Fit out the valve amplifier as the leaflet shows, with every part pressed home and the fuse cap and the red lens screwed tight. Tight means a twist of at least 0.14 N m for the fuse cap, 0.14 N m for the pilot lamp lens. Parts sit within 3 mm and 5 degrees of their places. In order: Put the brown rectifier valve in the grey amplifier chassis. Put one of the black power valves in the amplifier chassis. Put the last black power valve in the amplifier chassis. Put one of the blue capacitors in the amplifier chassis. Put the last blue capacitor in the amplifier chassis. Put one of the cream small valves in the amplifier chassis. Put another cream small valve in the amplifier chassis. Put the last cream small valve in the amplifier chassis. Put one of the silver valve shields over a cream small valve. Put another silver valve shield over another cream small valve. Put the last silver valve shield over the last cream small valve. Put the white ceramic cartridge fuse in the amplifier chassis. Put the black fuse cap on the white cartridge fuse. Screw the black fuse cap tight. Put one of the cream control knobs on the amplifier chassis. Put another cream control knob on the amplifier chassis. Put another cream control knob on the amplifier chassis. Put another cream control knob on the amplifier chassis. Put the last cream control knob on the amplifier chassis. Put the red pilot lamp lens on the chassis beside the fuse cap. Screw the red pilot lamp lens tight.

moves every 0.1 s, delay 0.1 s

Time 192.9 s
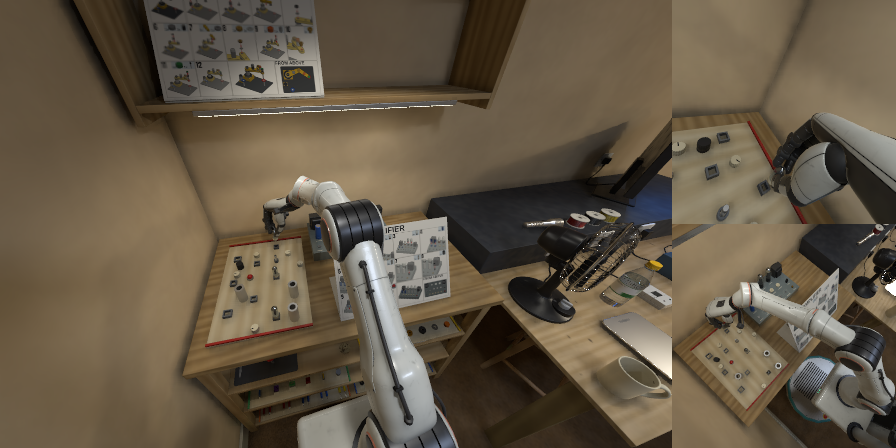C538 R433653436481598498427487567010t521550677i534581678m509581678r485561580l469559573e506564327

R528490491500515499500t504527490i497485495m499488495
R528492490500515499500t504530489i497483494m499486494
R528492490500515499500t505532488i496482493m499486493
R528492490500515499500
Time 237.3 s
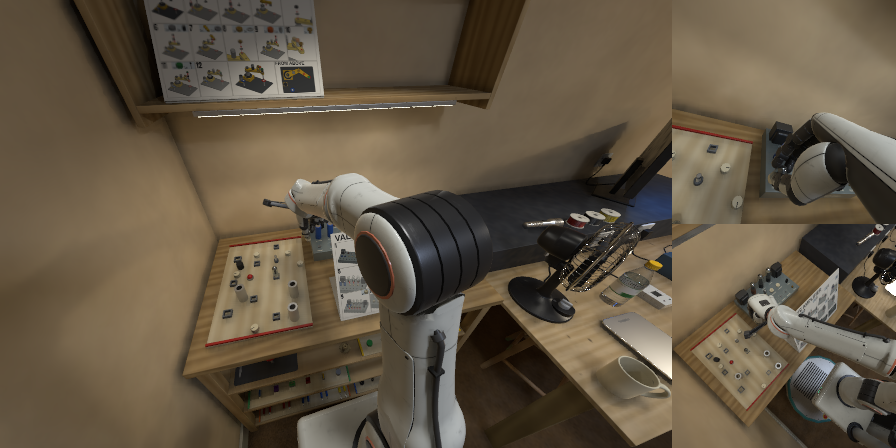C538 R473636417490599511521492597008t522552676i535579679m509583678r486562579l469560572e518539288

R534499526500515499500
R534500526500515499500
R535501524501515499500
R537502522501515499500
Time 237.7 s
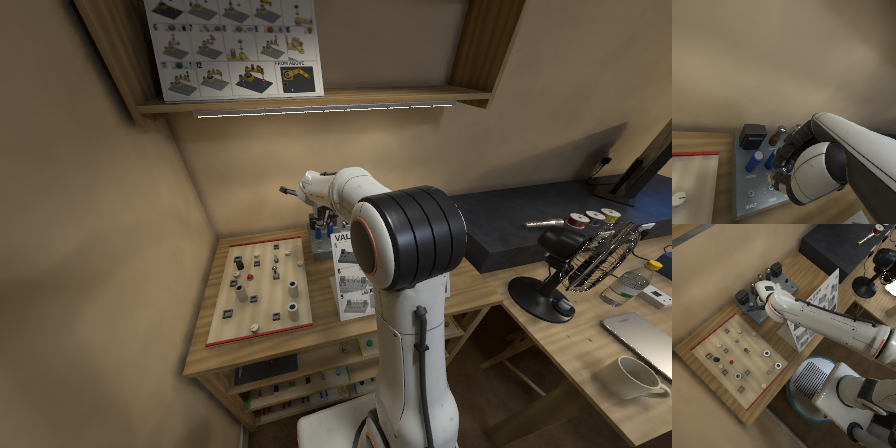C538 R488636429492599513542492590008t522552676i535579678m509583678r486562579l469560572e517541296

R538503519500514499500
R540504517500514499500
R540504516500514499500
R540505516501514500500
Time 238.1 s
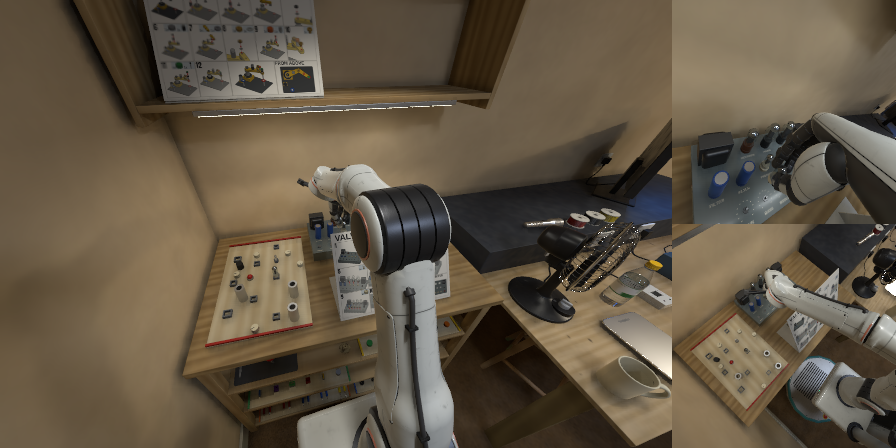C538 R504637438495599514560492579008t522552676i535579678m509583678r486562579l469560572e517544303

R540505517501514499500
R535507519500513499500
R524511523500510499500
R511516524500506499500
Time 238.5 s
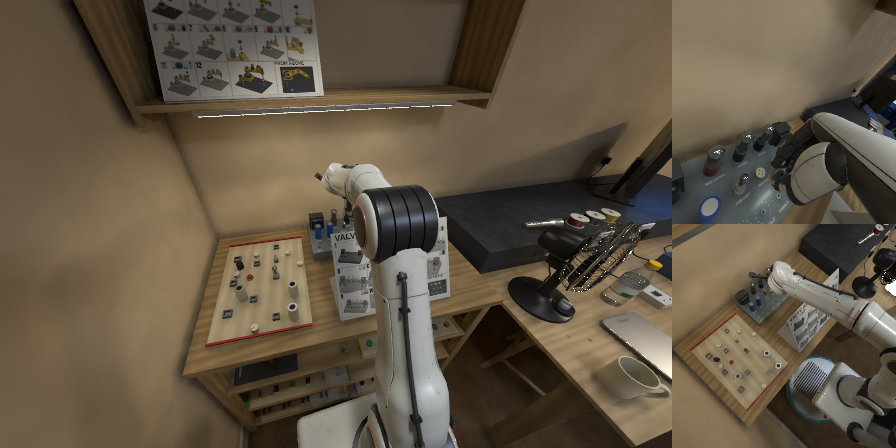C538 R517639446498599515573491568008t522552676i535579678m509583678r486562579l469560572e517549313

R502519520500503499500
R497519514
R497516506
R499510500t504529489
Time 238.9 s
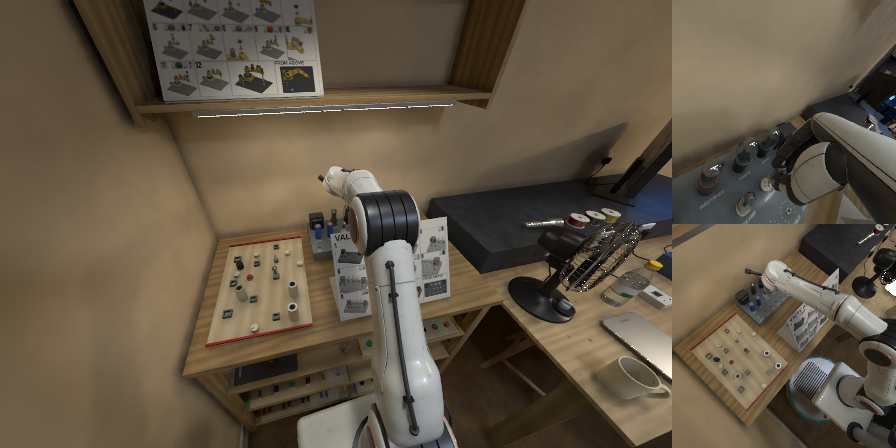C538 R521646454500599514577491563008t522552676i535579678m509583678r486562579l469560572e517557322

R500504498t503526491i496484494m500487494
Rt503521493i496487495m500489495
hold
hold
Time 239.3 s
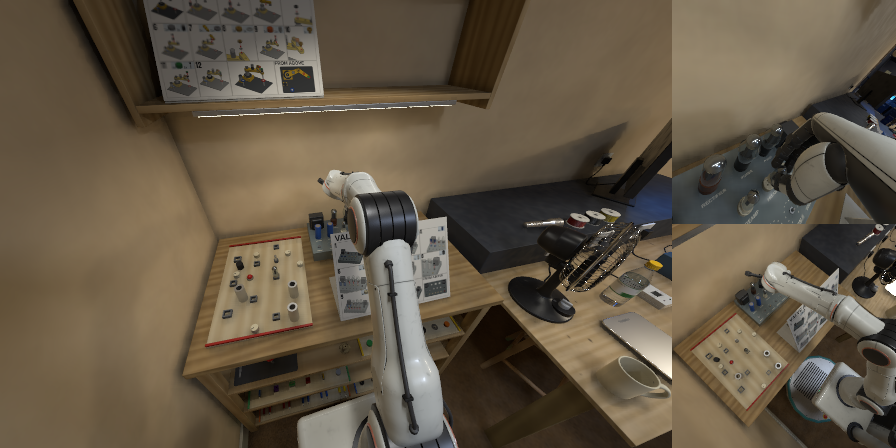C538 R520649456500599515577491563008t522551676i535578679m509583678r486562579l469560572e516557324

hold
R500500499499500500500
R500501499498499499500
R500501500498498498500
R499500500498498498500
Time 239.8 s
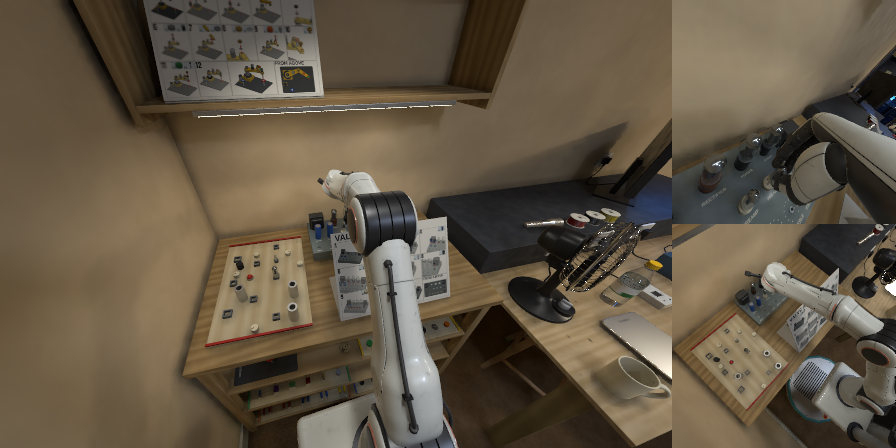C538 R521649455500599513577491564008t522551676i535579679m509583678r486562579l469560572e517558324

R499500499498499498500
R499500499498499498500
hold
hold
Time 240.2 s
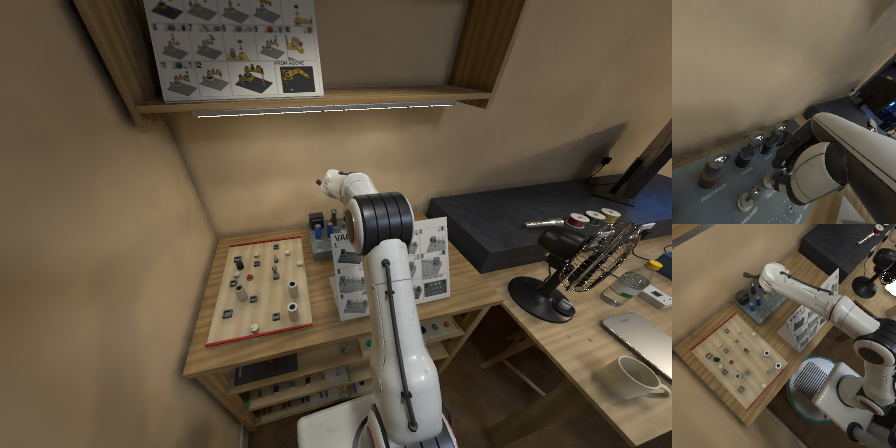C538 R521650455503599511575491565008t522551676i535579679m509583678r486562579l469560572e516559325

hold
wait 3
R500500500499500499500
R500501500
hold
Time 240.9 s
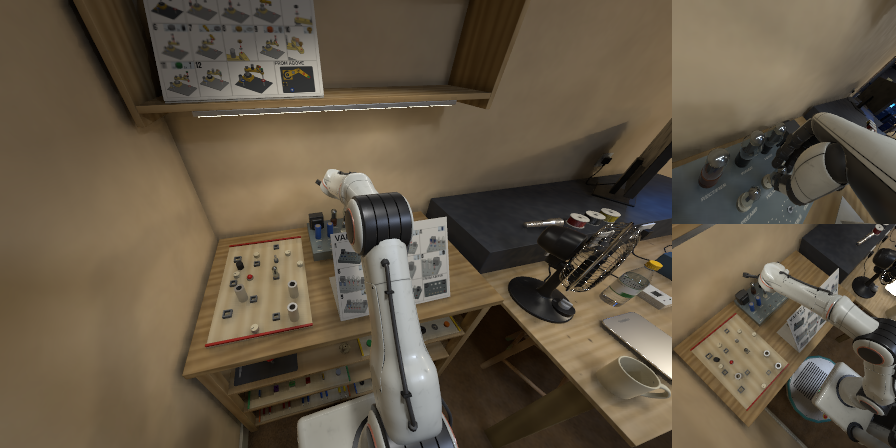C538 R521650455504599510575491566008t522551676i535579679m509583678r486562579l469560572e516559325

R500500499
R500500499
R500501499
R501501499
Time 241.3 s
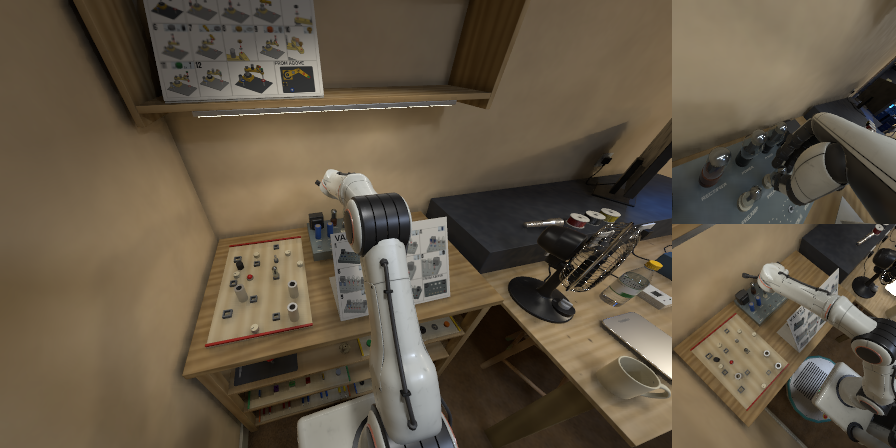C538 R520651455504599509575491566008t522551676i535579679m509583678r486562579l469560572e516560326

R501502499
R500499499t503526490i496484493m499487494
Rt503528489i496483493
hold
R501499499m500486494
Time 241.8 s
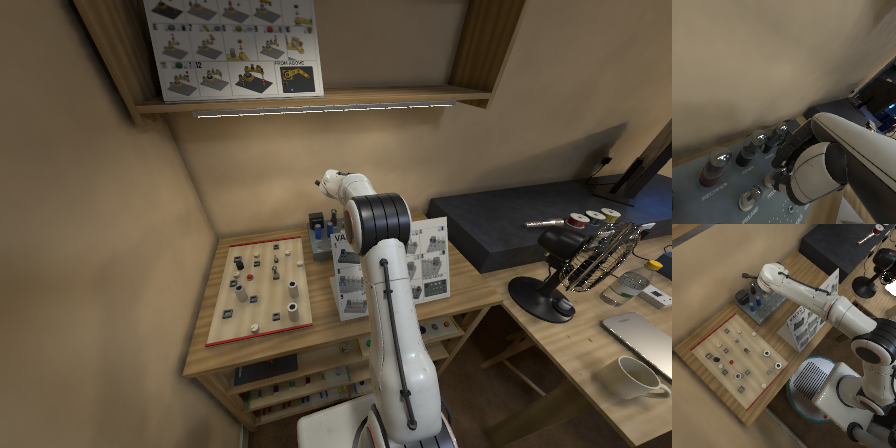C538 R520651455504599509575491566007t521552676i535578678m508582677r486562579l469560572e516560326

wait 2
Rt503526491i495485494m500487494
R501500499t503521493i495487495m500489495
R501502499
R500503499t503522492
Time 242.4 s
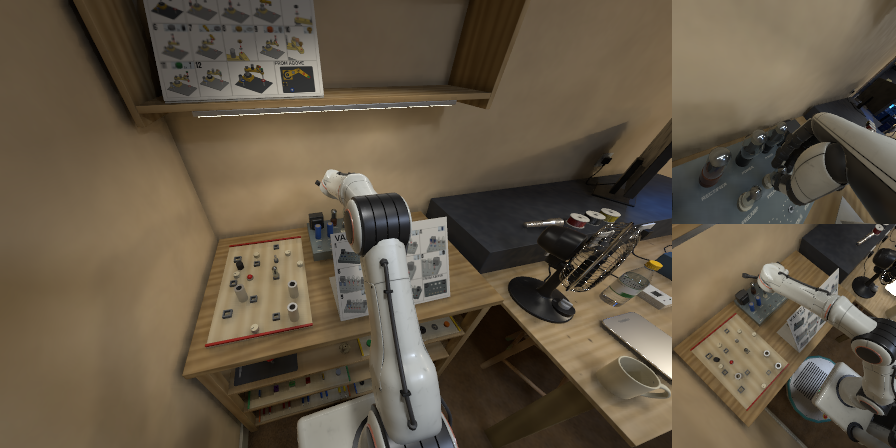C538 R520651455504599509574491566008t522551676i535578678m509583678r486562579l469560572e516560326

R500504499t503526491i496484494m500487494
Rt504529489i496483493m500486493
Rt504531488i495482493m499485493
R501502498
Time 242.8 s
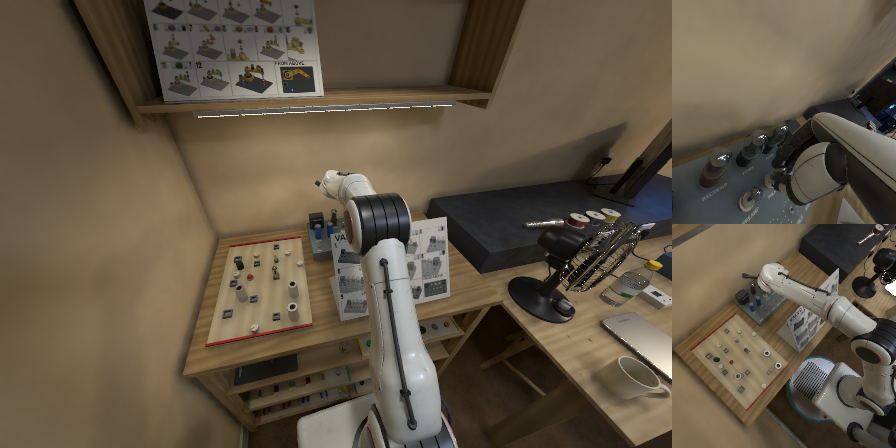C538 R519651456504599509574490566008t521552676i535578678m509583677r486562579l469560572e514560327

R501501499
Ri495482492m500484493
R502500497
R502500496
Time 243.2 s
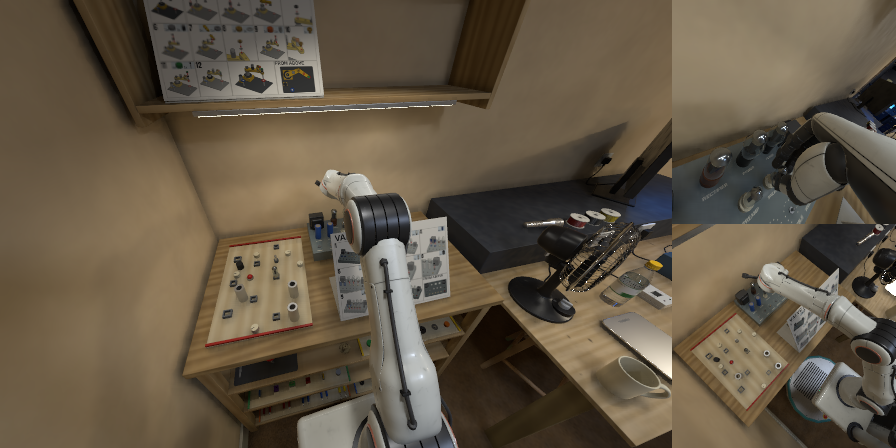C538 R520651455504599509574491566007t521552676i534578679m508583677r486562579l469560572e516560326

hold
R499499499
R499500499499500500500
R499501499
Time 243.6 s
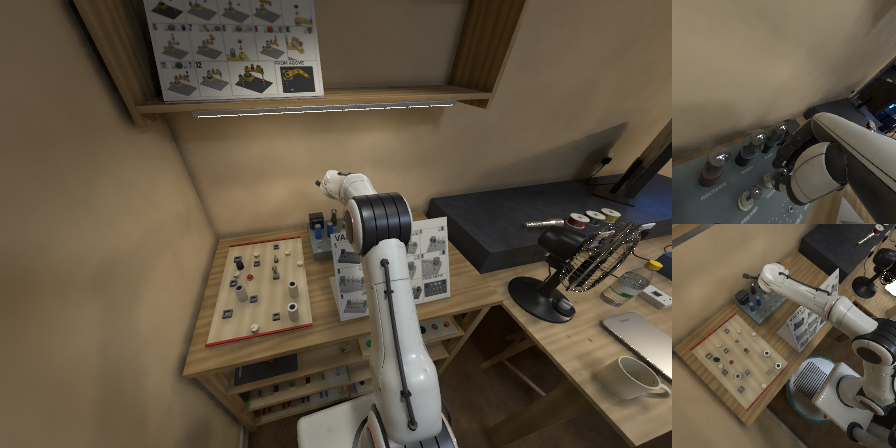C538 R520651455504599509574491566008t521552676i534578678m508583678r486562579l469560572e516560325

R500502499
R499503499
hold
hold
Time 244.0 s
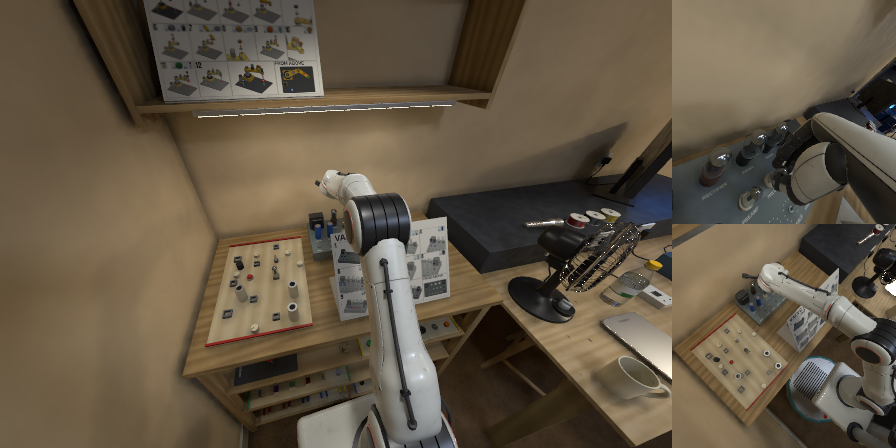C538 R519651456504599509574491566008t521552676i534578678m508583678r486562579l469560572e514560327

R499501499
R500501500
hold
R500500500
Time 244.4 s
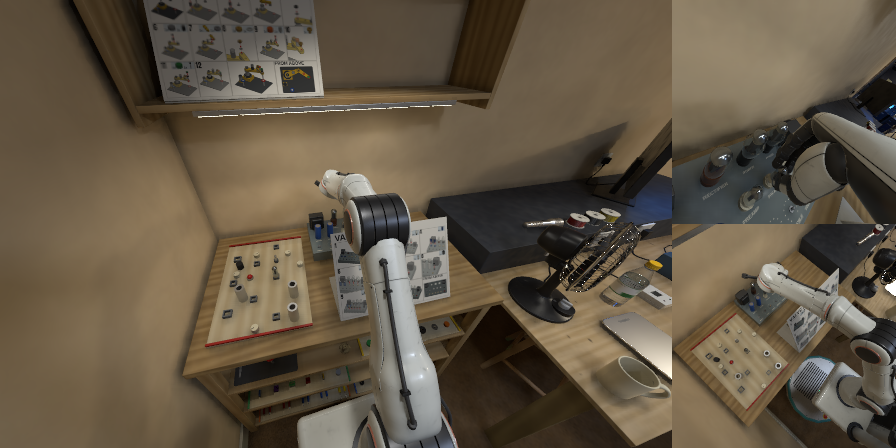C538 R518651456505600509574491566008t520552676i534578678m508583678r486562579l469560572e514560327

R501500500
R502499500
R502498499
R502499500
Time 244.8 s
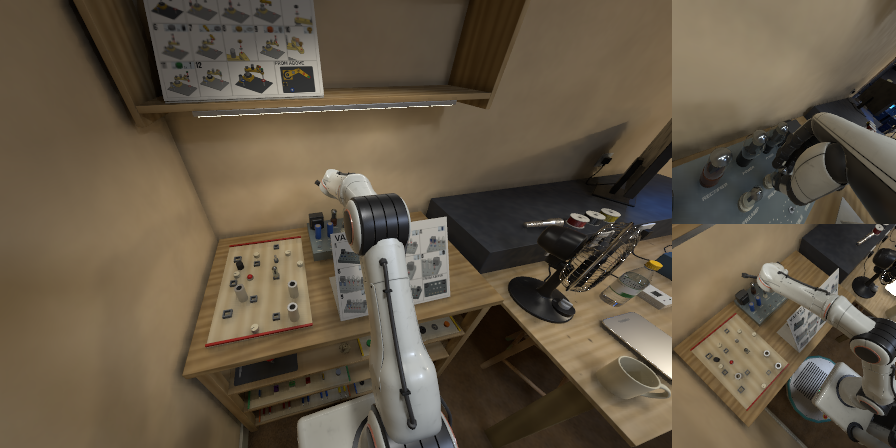C538 R520651455504600508574491566008t521552676i534578678m508583678r486562579l469560572e516561326

R501501500
hold
R501502499
R502503499
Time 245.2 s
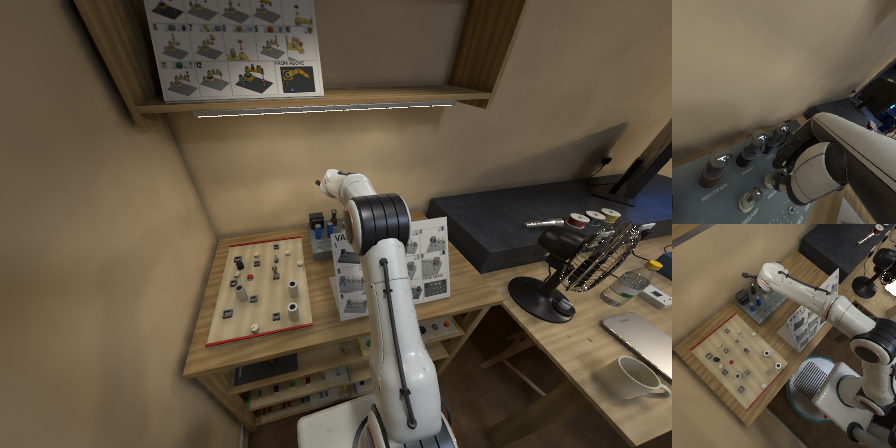C538 R519651456504600509574491566008t521552676i534578678m508583678r486562579l469560572e515561327

hold
R501502499
R502501497
hold
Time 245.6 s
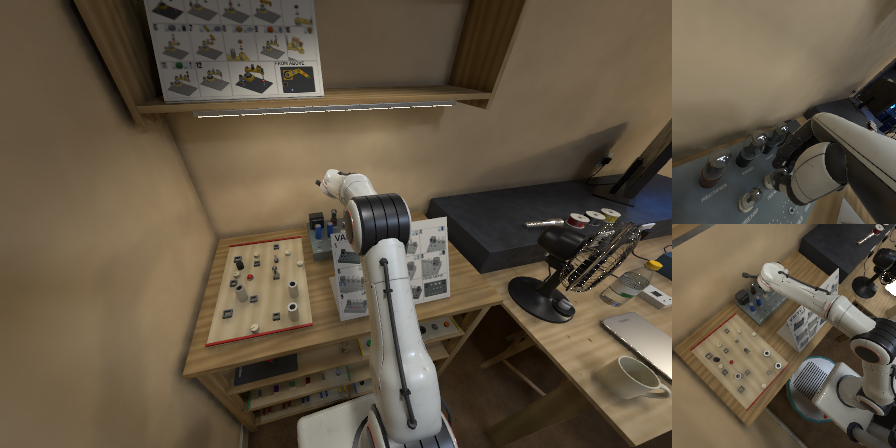C538 R519651457504600509574491566008t520552676i534578678m508583678r486562579l469560572e515561327

R502501497
R501500497
hold
R500499497
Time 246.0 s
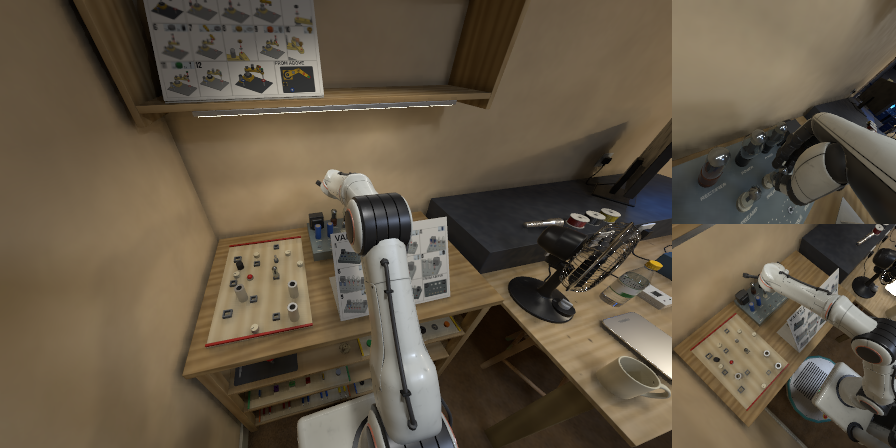C538 R521651455504600509574491566007t520552676i534578678m508583678r486562579l469560572e516560326

R498499497
R499500498
R500502498
R500503498
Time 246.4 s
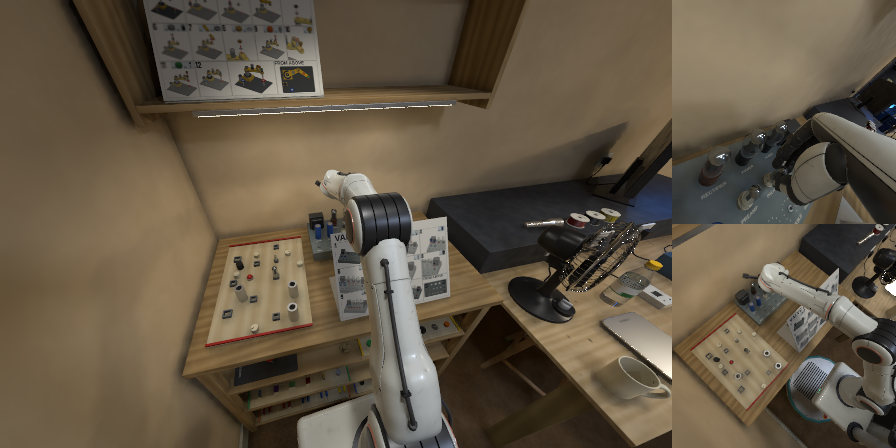C538 R520651454504599509574491566007t520552676i534578678m508583678r486562579l469560572e516560325

R499504498
hold
R499503498t507530488i496483493m500483491
R499502498
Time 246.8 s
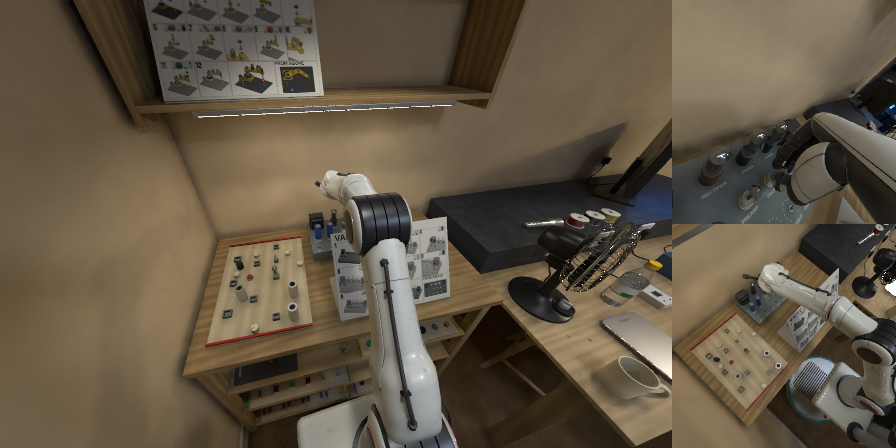C538 R519651456504599509574490566007t519552676i534578678m508583678r486562579l469560572e514560326

hold
R500502499
R500503499
hold
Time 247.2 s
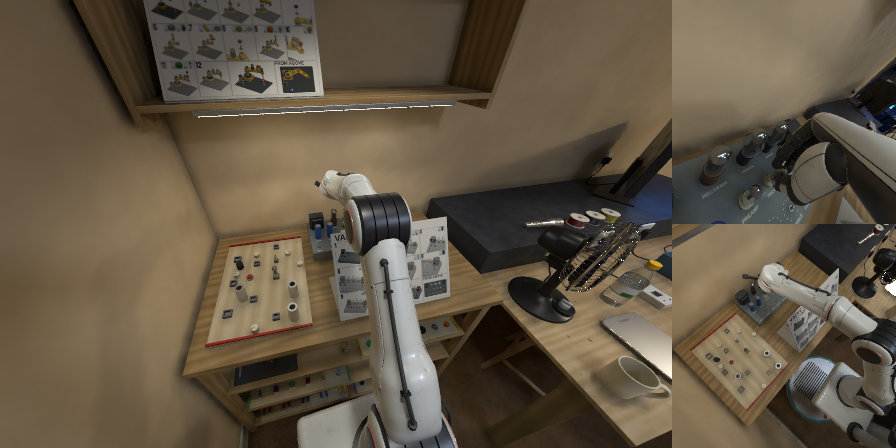C538 R520651455504599509574490566007t520552676i534577678m508583677r486562579l469560572e516560326

R500504498500500500500
R500505498501499500500
R500505498501499500500
R500505499501499499500
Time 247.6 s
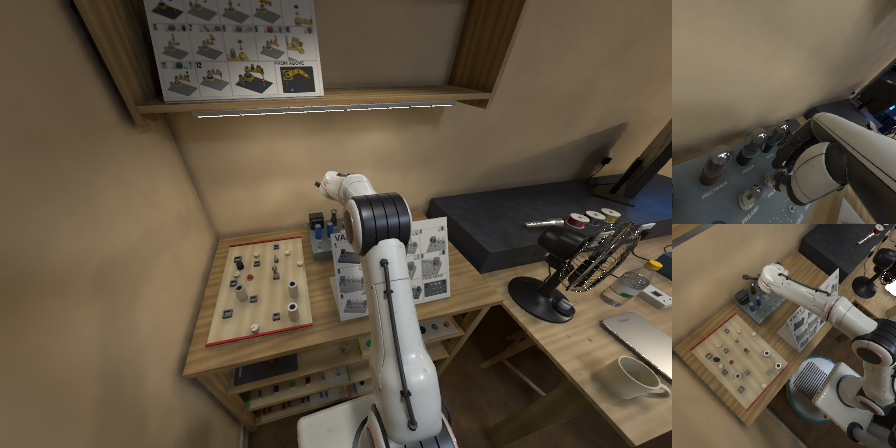C538 R519652456505599510574490567007t520552676i534577678m508583677r486562579l469560572e514559326

R500505499500499499500t508530488
R500506499500499499500
R500507499500499500500
R500508498500498500500
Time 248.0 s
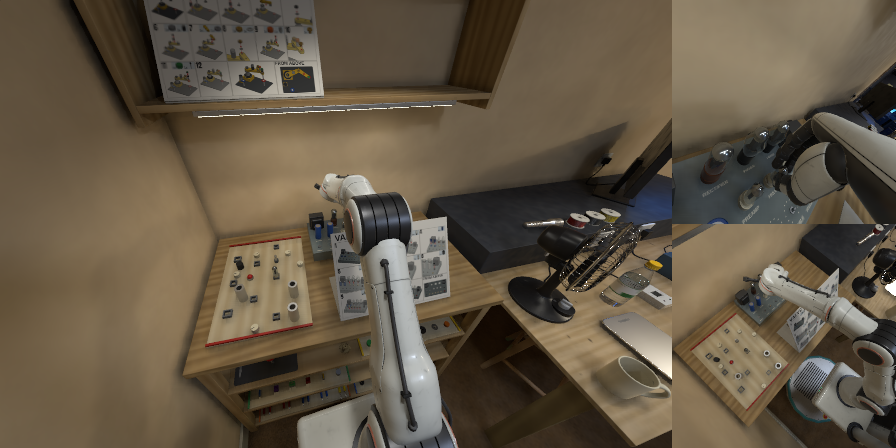C538 R519652456506599511572488568007t520552676i534578678m508583677r486562579l469560572e514559326

R501509498
R501509499499499500500
R501508499499499500500
R500509498499499499500
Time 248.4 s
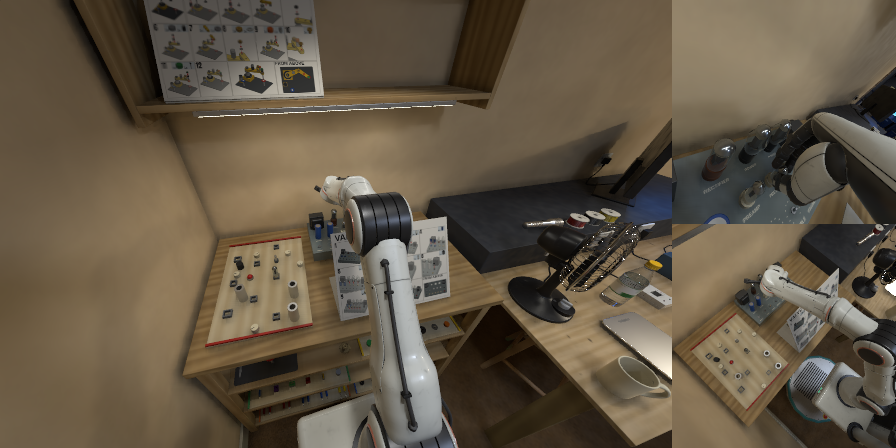C538 R519654456506599512570488570007t520552676i534578678m508583677r486562579l469560572e515559326

R500510498
R500510498499499500500
R501511498
R501512498t504531488i496484494m500485494
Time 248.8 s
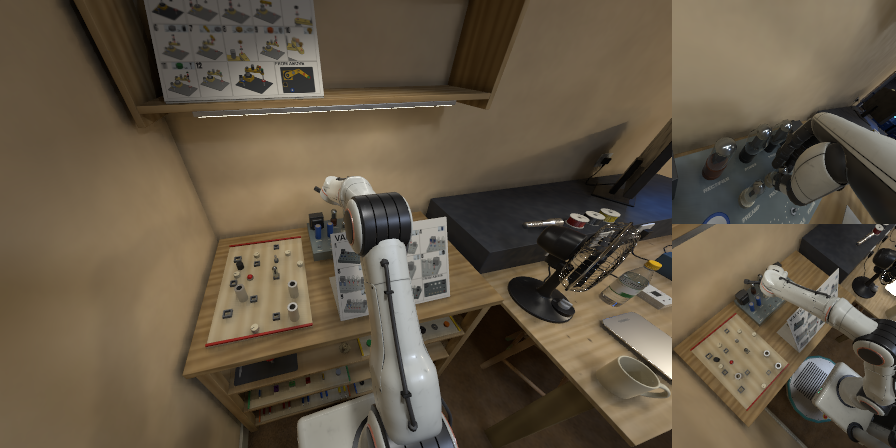C538 R520655456507599512569487571007t520552676i534578678m508583677r486562579l469560572e517561326

hold
R500500500500500500500
hold
hold
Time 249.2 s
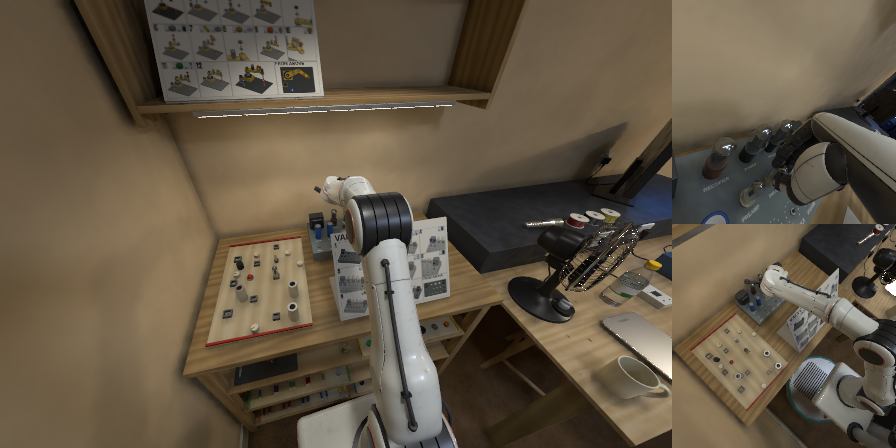C538 R521655456506599511568487572007t520552676i535578678m508584678r486562579l469560572e517561326

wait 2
R500499499
R500498499
R500497500
Rt503524491i496486494m500487494
R500496500t503523492i496487495
Rt504526490i496485494m500486493
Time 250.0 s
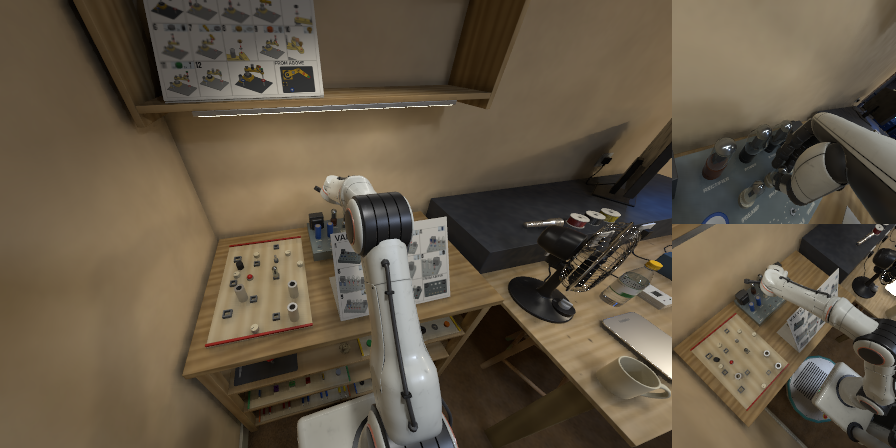C538 R520654455506599511569488571007t520552676i535578678m508584678r486562579l469560572e516559325

Rt504529489i496484494m500485493
Rt505531488m500484493
hold
hold
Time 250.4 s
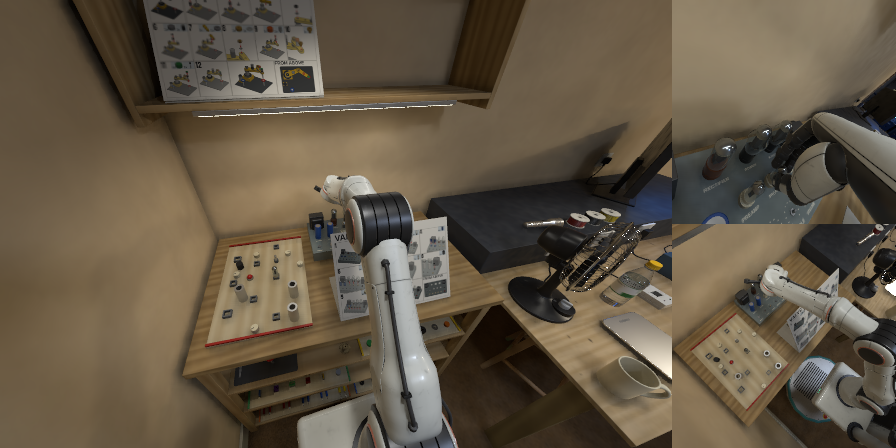C538 R520653455506599511569488571007t521552676i535578678m509583678r486562579l469560572e516559324

R500499499500500500500
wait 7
Rt503522492i496488495m499488495
Rt501506498i499497499m500496499
Rt500499500i500501500m500501500
Rt500499500i500501500m501501500
Rt500499500i500502500m500502500
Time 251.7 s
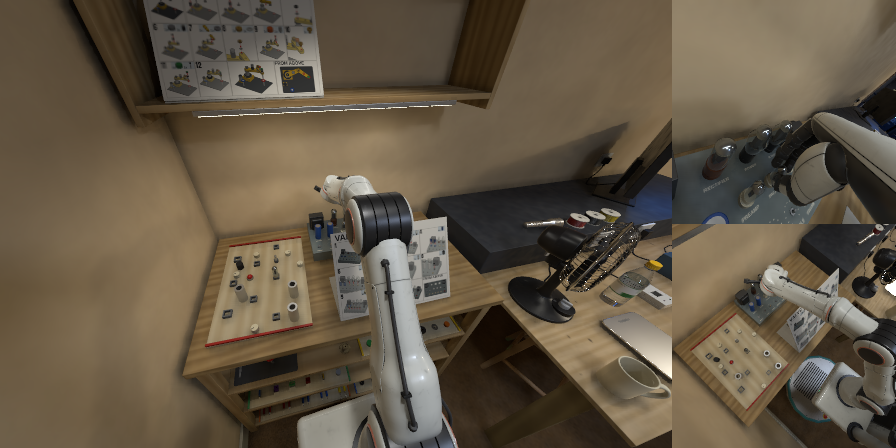C538 R519653456506599511569488571011t521550676i536580679m509585678r486562579l469560572e515559326

Rt500498500i500502500m500502500
Rt500494500i500509500m500505499r500499502l500499502
Rt501491500i499513500m500508499r500498506l501498505
Rt501494500i498509499m500506499r501495507l502496506
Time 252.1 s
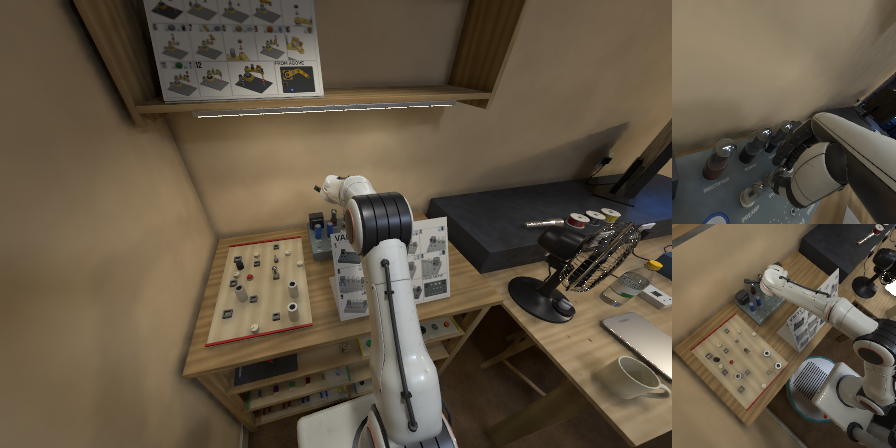C538 R520653455506599511569488571020t521546676i536586679m509589678r486561580l468559573e516559325

Ri498503499m500501500r500498508l501499506
Rm500497500r500500505l500499503
Ri500499500r500501505l500500502
R501498499r500499504l500500502
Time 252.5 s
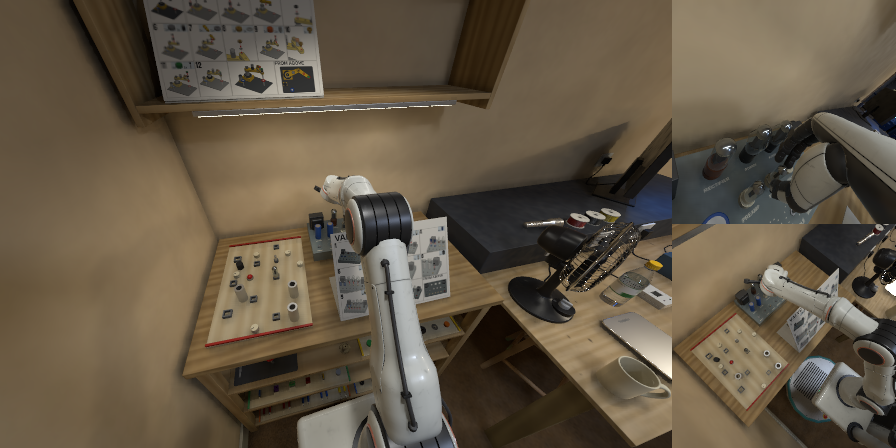C538 R520653455506599511569488571029t521542676i533592678m509592678r486558589l469557580e516559325

R501492499r500500503l501500502
R500483500r500499502l501500502
R500473500l500500502
R500468499l500500502
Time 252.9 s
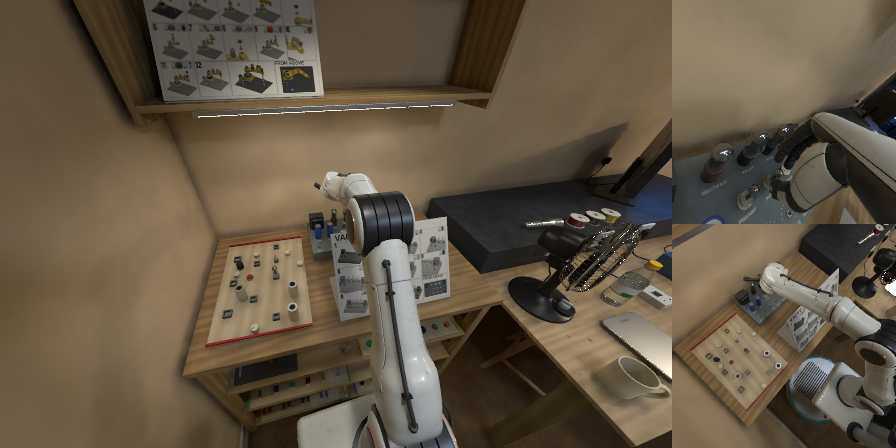C538 R520649455506599511569488571028t521542676i534591678m509591678r486557593l470556582e516558324

R500473498
R500483499l501499501
R500492500l501499501
hold
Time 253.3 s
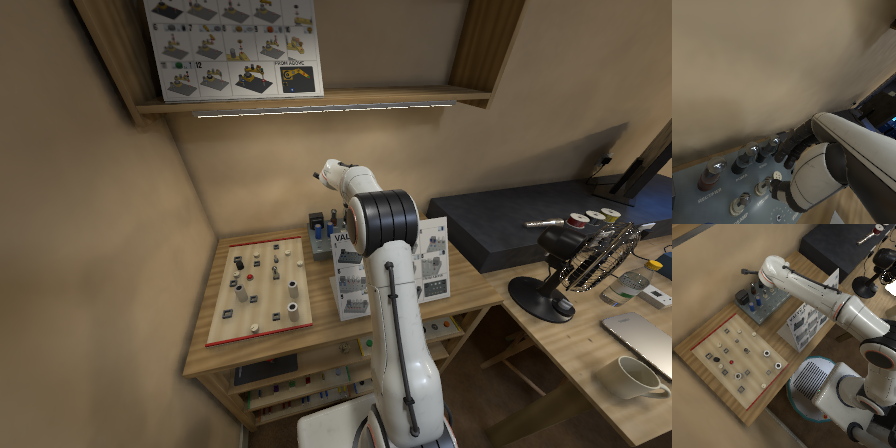C538 R520639455506599511569488571028t521542676i534591678m509591678r486557594l470556584e517556321

hold
R498499496501498500500t500496500i500504500m500504500
R495498493501496500500
R488497487500493501500m500504500
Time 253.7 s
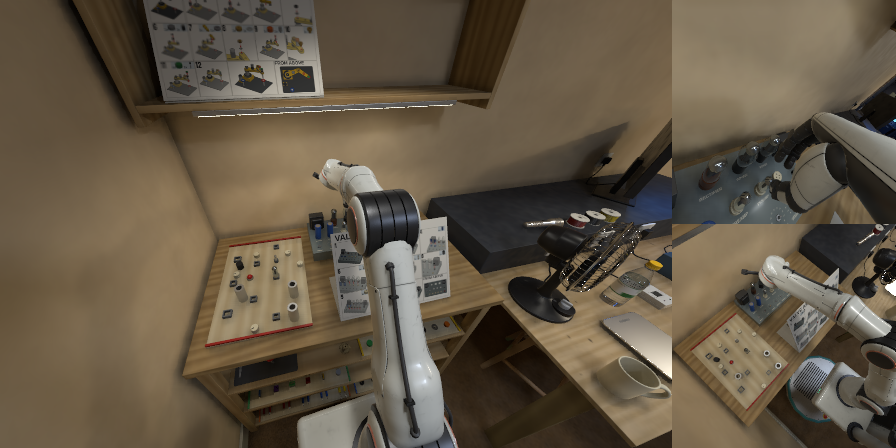C538 R520639455506599511568487572029t521541676i534592678m509591678r486557594l470555584e517555321

R482495482500490502500
R478494478500487502500
R476494475500486502500
R476495475500485502500
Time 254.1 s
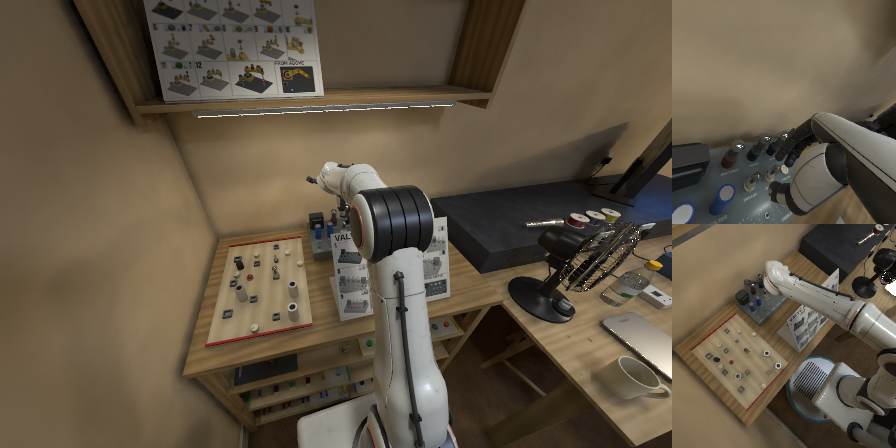C538 R509637447502599513555488583036t521538676i534595678m509595678r486557594l470555584e516550314

R476496476500485502500
R476498478500484502500
R476500481500484502500
R477500483499485501500
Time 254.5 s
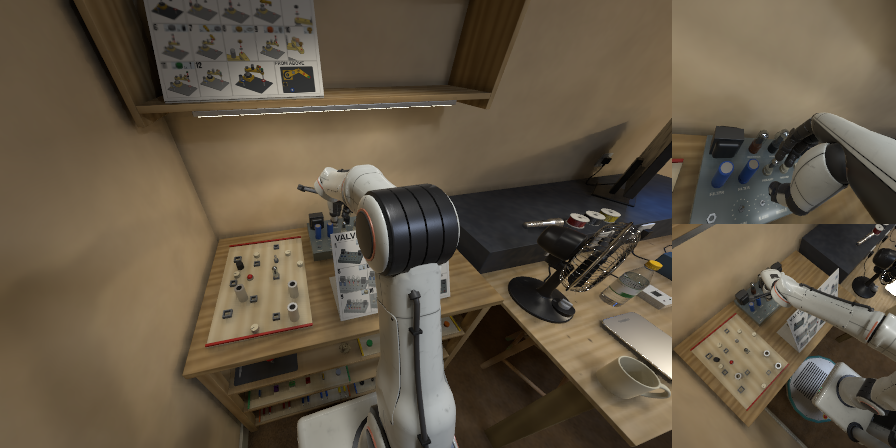C538 R500636437498599513534488593036t521538676i534595678m509595678r486557594l470555584e519544302

R478500483499485501500
R478501483500484501500
R478501483500484501500
R478501483499485501500
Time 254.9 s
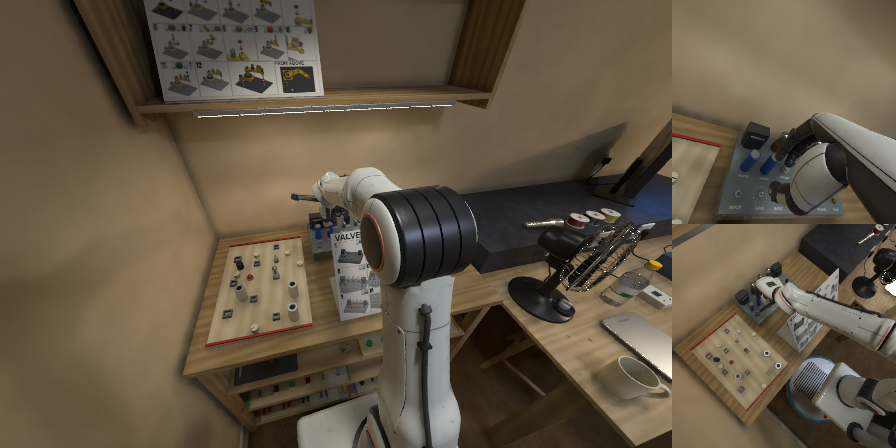C538 R489637430495599512512488599036t521538676i534595678m509595678r486557594l470555584e520541296

R477500483499485502500
R477500484499484502500
R477500484500484501500
R477501483500484501500
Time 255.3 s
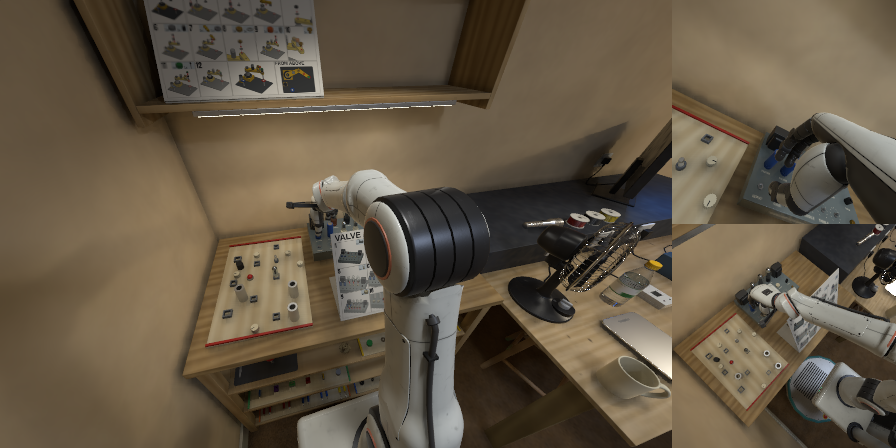C538 R479638423492599510489489599036t521538676i534595678m509595678r486557594l470555584e520540293

R477501483499485502500
R477501483499484502500
R476500483499484501500
R476500484500484501500
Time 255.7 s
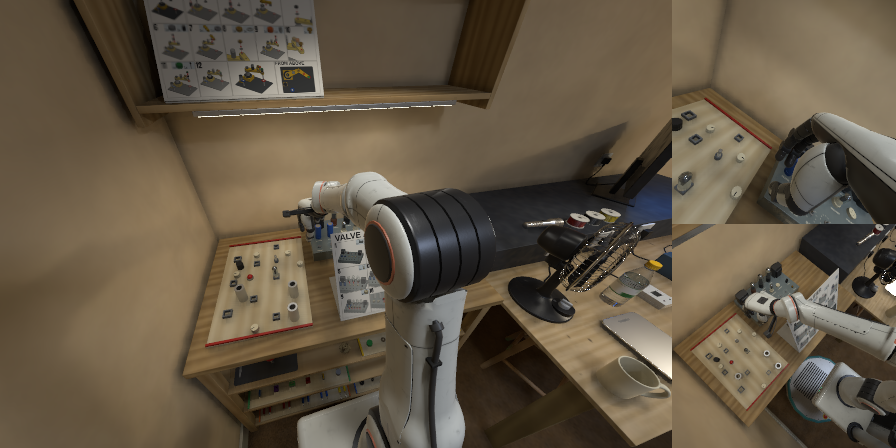C538 R469639415490599508466489593036t521538676i534595678m509595678r486557594l470555584e520539291

R476501484500484502500
R477502484499484502500
R477502483499485502500
R477503483499485501500
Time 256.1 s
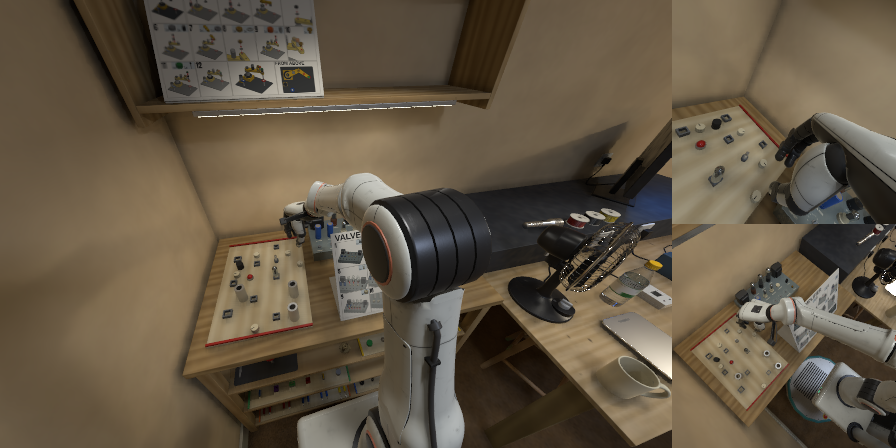C538 R460640409488599505448489584036t521538676i534595678m509595678r486557594l470555584e519539291

R477505482499484501500
R477508482499484501500
R477510483499484502500
R477511483499484502500
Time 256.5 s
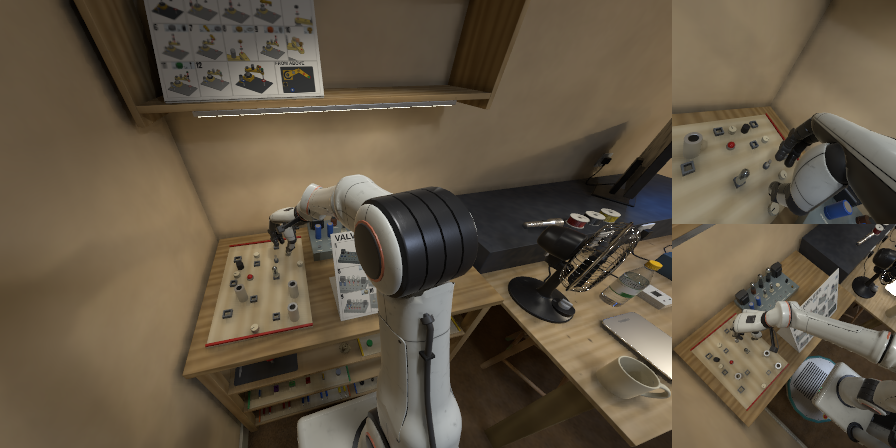C538 R449643401487599502428490568036t521538676i534595678m509595678r486557594l470555584e518540293

R478513484500485501500
R484515487500489501500
R490518491499493501500
R495516495
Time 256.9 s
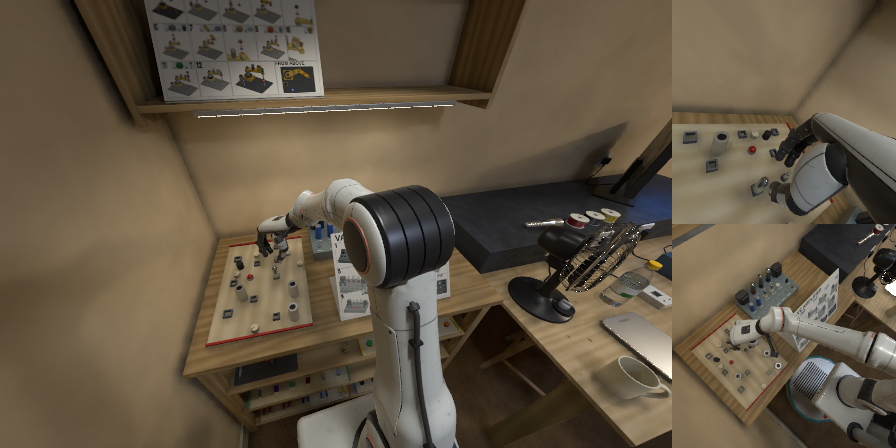C538 R441649395487599499416489553036t521538676i534595678m509595678r486557594l470555584e515542297

R499512498
R501505499
hold
hold
